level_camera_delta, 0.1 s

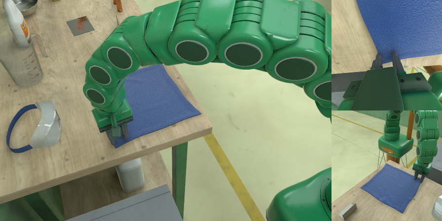R -154 712 517, 1 100 0, 90 -1 44, 30. Camera 728, -2 76 65, 100 2 0

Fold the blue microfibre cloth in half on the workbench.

R500503500
